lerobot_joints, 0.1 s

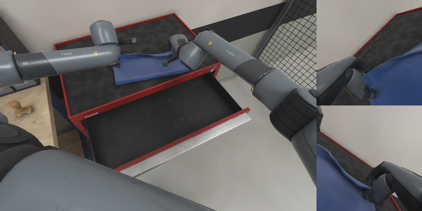R joints 69 12 -66 49 -154 25 -131, 717 170 992, 40 23 -89, 77 44 46, 26, tips 17 26 123, 26 69 125, 6 68 124, -14 67 122. L joints 30 77 -49 110 35 -69 87, 584 386 990, 0 0 -100, -81 -58 0, 44, tips 17 -16 124, 26 -77 125, 6 -75 125, -15 -73 121. Torso joints 759. Camera 116 24 1500, 50 18 -84, 34 -94 0
{"right_j1.pos": 69.4, "right_j2.pos": 11.9, "right_j3.pos": -65.6, "right_j4.pos": 49.5, "right_j5.pos": -154.5, "right_j6.pos": 25.0, "right_j7.pos": -131.3, "right_grip.pos": 27, "right_thumb_x.pos": 17.1, "right_thumb_y.pos": 26.4, "right_thumb_z.pos": 123.2, "right_index_x.pos": 25.6, "right_index_y.pos": 69.5, "right_index_z.pos": 124.9, "right_middle_x.pos": 5.6, "right_middle_y.pos": 67.7, "right_middle_z.pos": 124.1, "right_ring_x.pos": -14.4, "right_ring_y.pos": 67.3, "right_ring_z.pos": 121.5, "left_j1.pos": 29.5, "left_j2.pos": 76.6, "left_j3.pos": -49.0, "left_j4.pos": 110.0, "left_j5.pos": 34.7, "left_j6.pos": -68.6, "left_j7.pos": 87.0, "left_grip.pos": 46, "left_thumb_x.pos": 17.2, "left_thumb_y.pos": -15.6, "left_thumb_z.pos": 123.6, "left_index_x.pos": 26.3, "left_index_y.pos": -77.5, "left_index_z.pos": 124.6, "left_middle_x.pos": 5.6, "left_middle_y.pos": -75.5, "left_middle_z.pos": 124.7, "left_ring_x.pos": -14.9, "left_ring_y.pos": -73.3, "left_ring_z.pos": 121.1, "t1.pos": 759.3}

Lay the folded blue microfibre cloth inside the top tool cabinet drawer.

{"right_j1.pos": 69.5, "right_j2.pos": 11.9, "right_j3.pos": -65.7, "right_j4.pos": 49.4, "right_j5.pos": -154.4, "right_j6.pos": 25.0, "right_j7.pos": -131.3, "right_grip.pos": 26, "right_thumb_x.pos": 16.7, "right_thumb_y.pos": 26.1, "right_thumb_z.pos": 123.9, "right_index_x.pos": 25.1, "right_index_y.pos": 67.7, "right_index_z.pos": 125.1, "right_middle_x.pos": 5.6, "right_middle_y.pos": 67.2, "right_middle_z.pos": 124.9, "right_ring_x.pos": -14.5, "right_ring_y.pos": 67.2, "right_ring_z.pos": 121.6, "left_j1.pos": 29.6, "left_j2.pos": 76.6, "left_j3.pos": -49.0, "left_j4.pos": 110.0, "left_j5.pos": 34.8, "left_j6.pos": -68.6, "left_j7.pos": 87.0, "left_grip.pos": 47, "left_thumb_x.pos": 16.9, "left_thumb_y.pos": -15.4, "left_thumb_z.pos": 123.6, "left_index_x.pos": 26.5, "left_index_y.pos": -77.8, "left_index_z.pos": 124.6, "left_middle_x.pos": 5.6, "left_middle_y.pos": -77.7, "left_middle_z.pos": 124.8, "left_ring_x.pos": -15.7, "left_ring_y.pos": -77.6, "left_ring_z.pos": 120.5, "t1.pos": 759.3}
